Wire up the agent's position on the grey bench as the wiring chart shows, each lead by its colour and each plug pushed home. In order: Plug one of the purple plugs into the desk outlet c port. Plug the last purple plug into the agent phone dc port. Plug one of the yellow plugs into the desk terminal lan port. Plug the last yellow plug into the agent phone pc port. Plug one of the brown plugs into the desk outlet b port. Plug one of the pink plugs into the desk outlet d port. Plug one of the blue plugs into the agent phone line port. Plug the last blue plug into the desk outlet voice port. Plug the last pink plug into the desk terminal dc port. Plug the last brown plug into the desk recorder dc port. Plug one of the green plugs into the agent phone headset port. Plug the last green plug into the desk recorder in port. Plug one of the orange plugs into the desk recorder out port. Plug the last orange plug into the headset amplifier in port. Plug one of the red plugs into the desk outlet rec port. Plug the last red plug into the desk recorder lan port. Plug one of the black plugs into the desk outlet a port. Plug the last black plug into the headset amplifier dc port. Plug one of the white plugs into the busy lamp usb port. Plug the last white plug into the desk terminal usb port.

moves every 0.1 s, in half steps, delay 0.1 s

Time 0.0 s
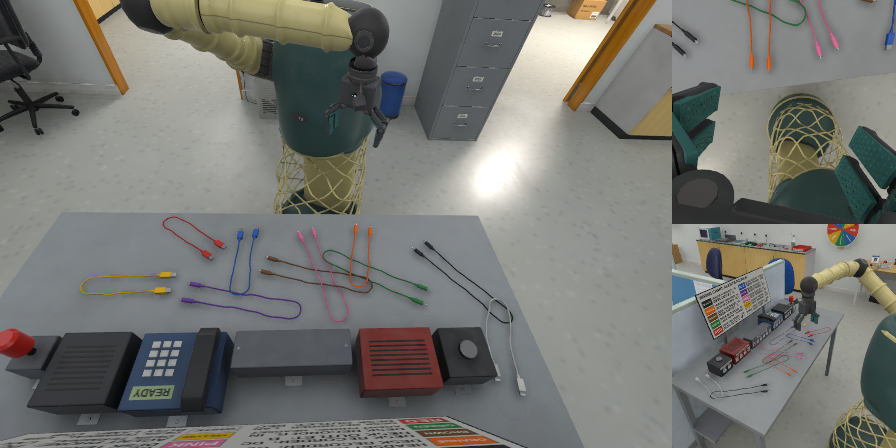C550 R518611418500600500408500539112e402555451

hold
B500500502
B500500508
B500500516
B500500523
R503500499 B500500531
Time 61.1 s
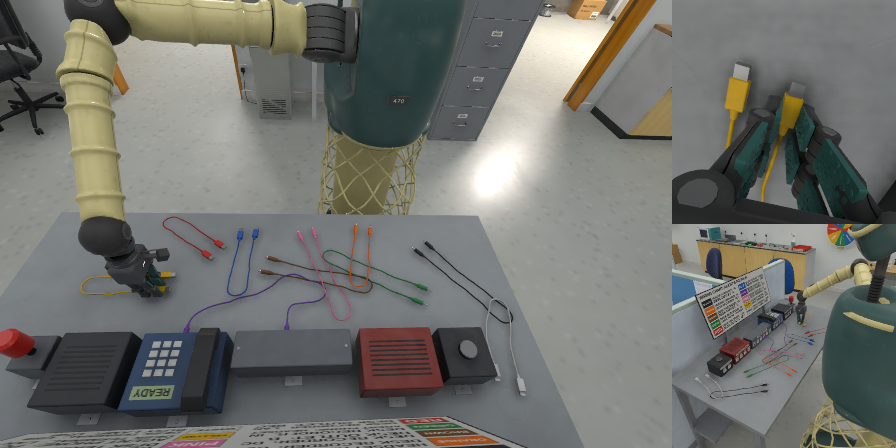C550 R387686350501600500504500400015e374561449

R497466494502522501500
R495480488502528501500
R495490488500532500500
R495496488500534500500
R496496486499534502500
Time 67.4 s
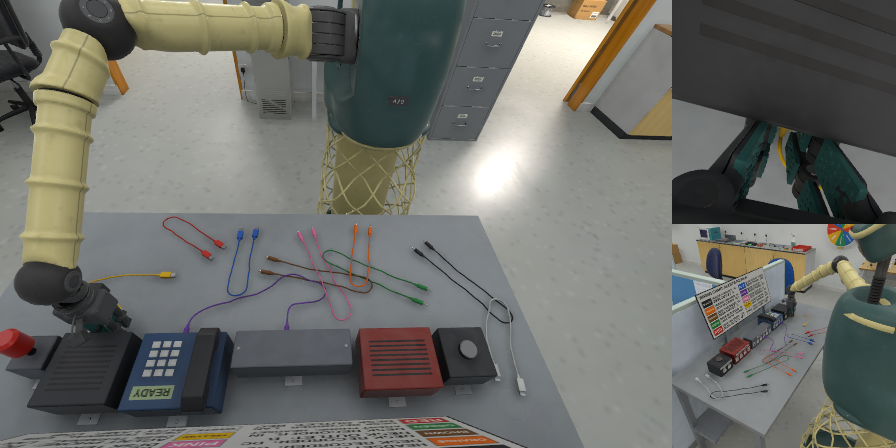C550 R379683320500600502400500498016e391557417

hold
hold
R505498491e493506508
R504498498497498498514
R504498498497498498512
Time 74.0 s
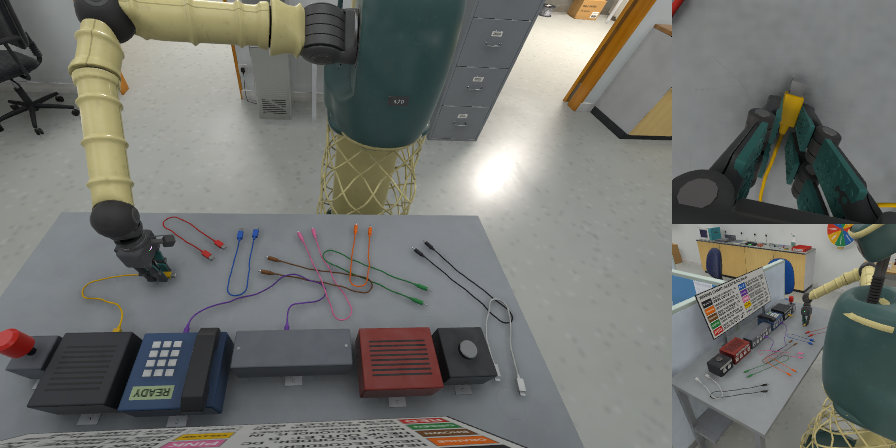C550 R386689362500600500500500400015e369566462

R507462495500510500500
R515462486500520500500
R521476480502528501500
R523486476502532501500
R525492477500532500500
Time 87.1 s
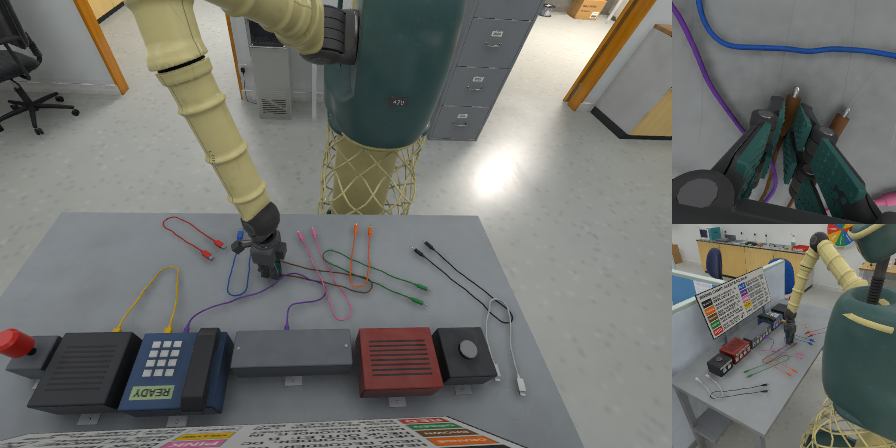C550 R464688366500600500518500598011e433516395

R509464508500478500500e478480529
R516474496502472501500
R518484485502468501500
R522488478500468500500e485508505
R524488479500468500500
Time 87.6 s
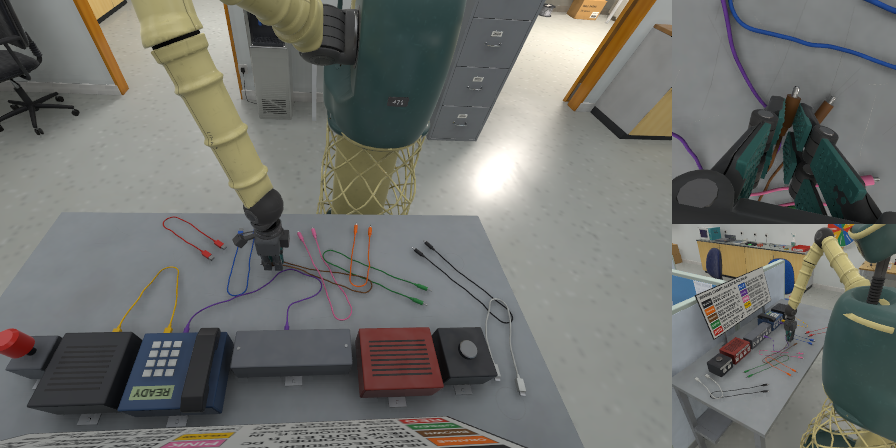C550 R467680365500600500495500600011e429514400

R523488481500468500500
R521490480498468499500
R520490482500468500500e487510502
R521490480500468500500
R518492481500468500500
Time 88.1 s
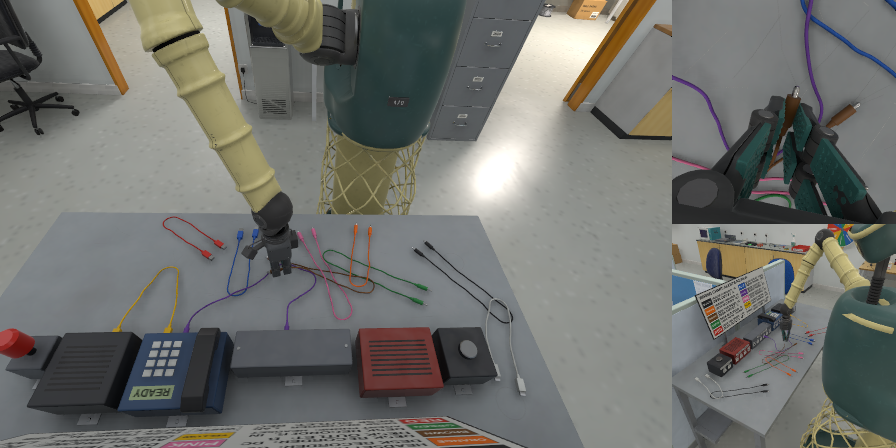C550 R473677360499600500465500594011e428516400

R520492482501468498500
R520494482501468498500
R521496480498468499500e497514494
R518498478498468499500
R517502475500468500500
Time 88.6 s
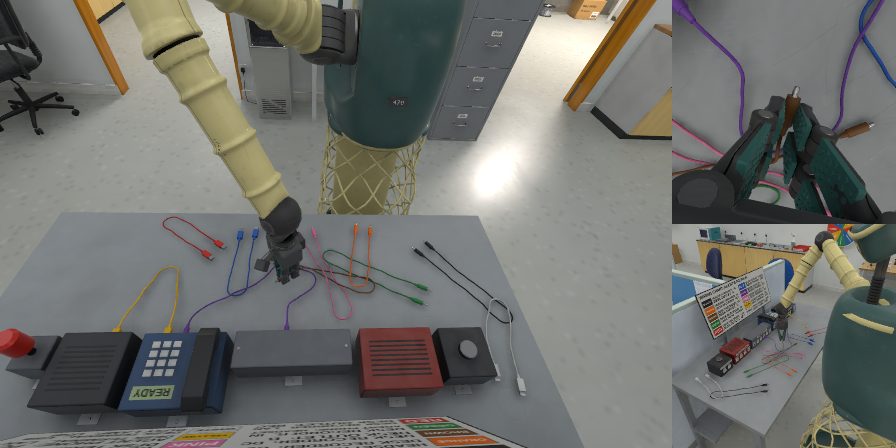C550 R478676354500600500438500578011e427519398

R517504475500468500500
R516504472500468500500e500522488
R516506472498468499500
R512510475498468499500
R512510475500468500500e499522486
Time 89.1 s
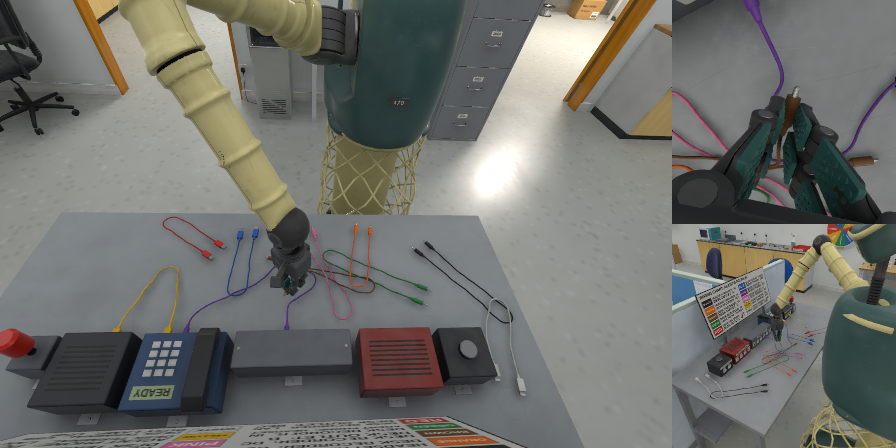C550 R482678347500600500417500556011e427525395

R512508475500468500500
R512510475500468500500
R512512475497468501500e503524488
R513510473497468501500
R512506472500468500500
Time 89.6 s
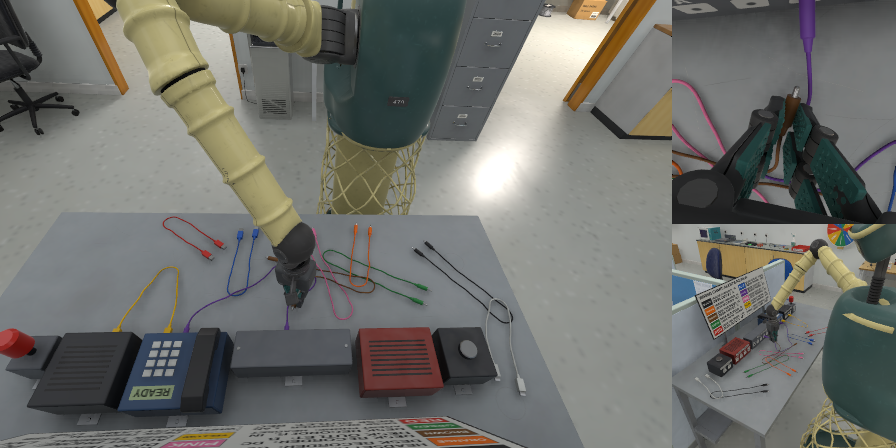C550 R485681340500600500404500528011e428531391

R512506472500468500500
R513508473500470500500
R514508469500474500500e503524488
R510506467498478499500
R506504466498488499500
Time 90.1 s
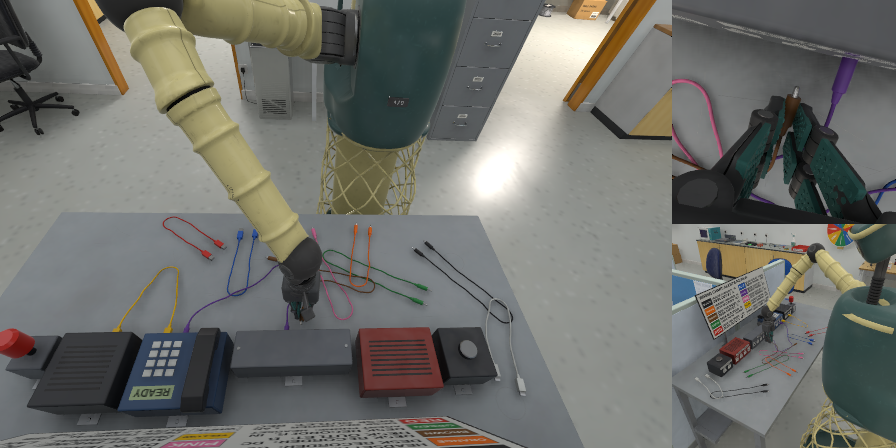C550 R489683332500600500400500501011e429537387

R504502470
R501500482
hold
hold
hold
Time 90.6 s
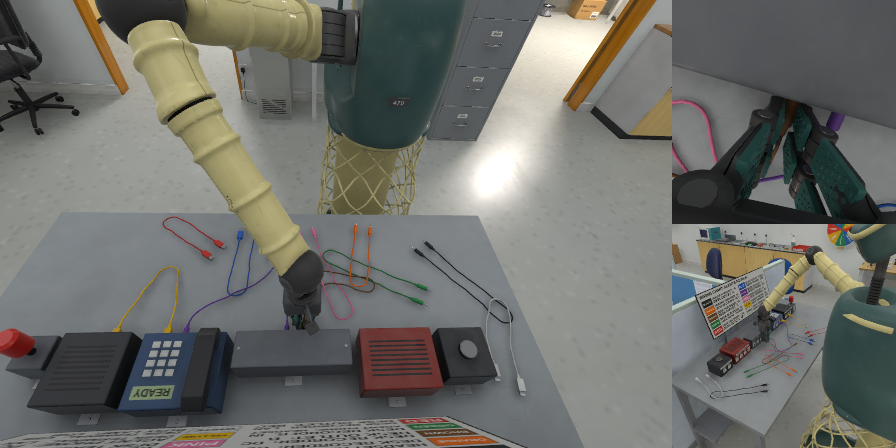C550 R489683327500600500400500498011e430539386

hold
R503500499
R503500499
R502500497
R502500497502498501500
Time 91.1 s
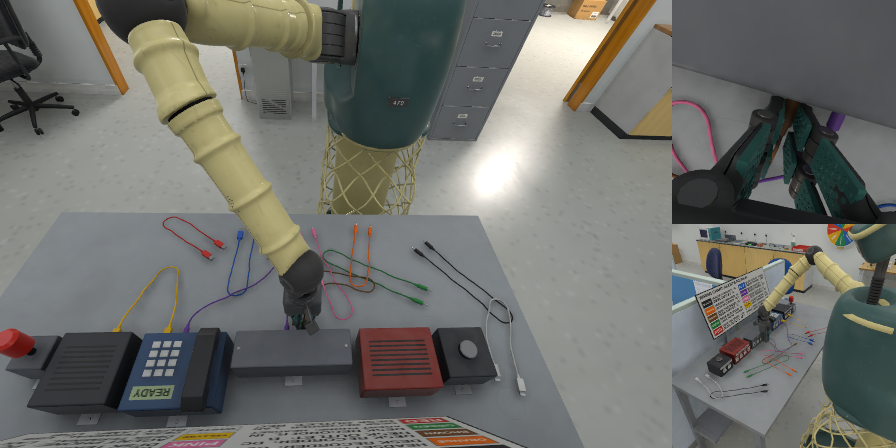C550 R489683327500600500400500498011e430539386

R503500495
R504502493
R504502493
R505502491
hold
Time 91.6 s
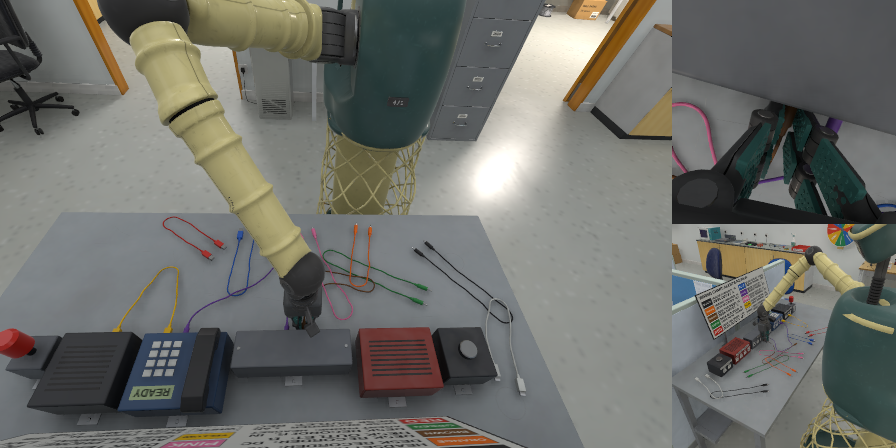C550 R489683326500600500400500498011e431539385

hold
hold
R505502491
R506502490
R504502489
R504502489
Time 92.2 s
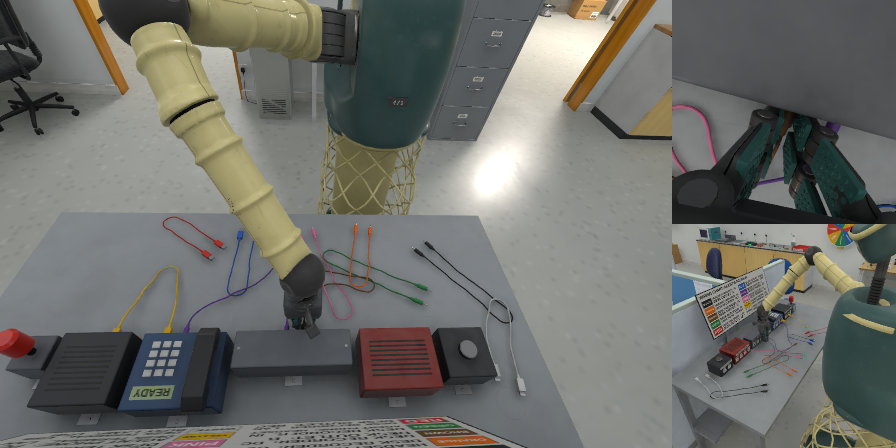C550 R489683325499600501400499498011e432539385

R504502489
R505502487e497510498
R504502486
R504500486
R505500484
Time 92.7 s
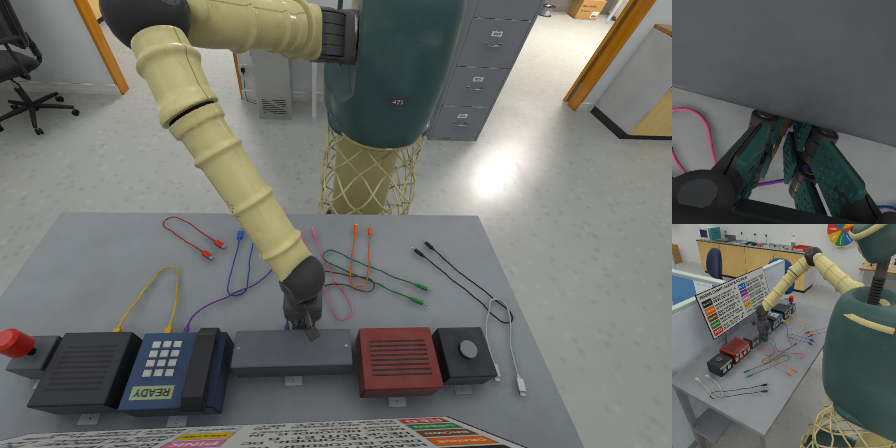C550 R489683324499600502400499497011e431540385

hold
hold
R504500489
R504500493
R502500497
